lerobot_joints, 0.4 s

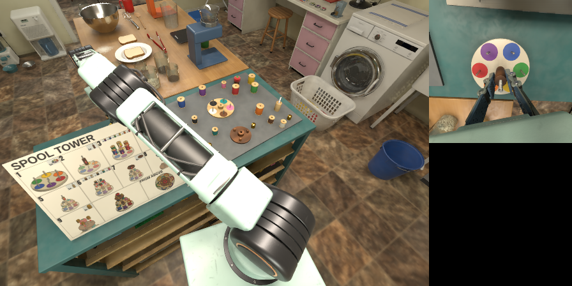R joints -35 70 -21 41 21 72 170, 638 322 78, -1 1 -100, -51 86 1, 27. Torso joints 431. Base. Head -18 54. Camera -11 113 697, 56 -18 -81, -30 -95 0
{"j1.pos": -34.8, "j2.pos": 70.1, "j3.pos": -21.0, "j4.pos": 40.8, "j5.pos": 21.2, "j6.pos": 71.9, "j7.pos": 169.6, "grip.pos": 19, "t1.pos": 430.5, "forward.pos": 0.0, "left.pos": 0.0, "turn_left.pos": 0.0, "pan.pos": -17.6, "tilt.pos": 54.4}

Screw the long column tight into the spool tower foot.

{"j1.pos": -39.2, "j2.pos": 72.0, "j3.pos": -35.4, "j4.pos": 41.2, "j5.pos": 35.5, "j6.pos": 74.0, "j7.pos": 172.1, "grip.pos": 11, "t1.pos": 429.2, "forward.pos": -0.1, "left.pos": 0.1, "turn_left.pos": 0.0, "pan.pos": -17.5, "tilt.pos": 54.3}
